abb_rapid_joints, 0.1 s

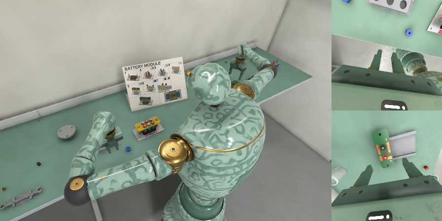R joints 112 95 -107 68 -124 106 -141, 314 -713 114, 0 0 -100, -99 17 0, 84. L joints 105 75 -95 128 128 -110 73, 378 323 148, 0 0 -100, -26 -97 0, 28. Torso joints 315. Base. Camera -181 536 966, 49 -51 -71, -70 -71 2
T_ROB_R: MoveAbsJ [112.2,95.2,-106.5,67.7,-123.6,105.7,-141.1], vmax, fine, tool0;
T_ROB_R: g_MoveTo 83.6;
T_ROB_L: MoveAbsJ [104.5,74.8,-94.8,127.6,127.6,-109.6,73.2], vmax, fine, tool0;
T_ROB_L: g_MoveTo 27.8;
Set_torso [314.8];
Set_base [0.0,0.0,0.0];

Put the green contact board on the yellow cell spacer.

T_ROB_R: MoveAbsJ [111.3,95.3,-107.9,67.8,-121.7,102.7,-139.5], vmax, fine, tool0;
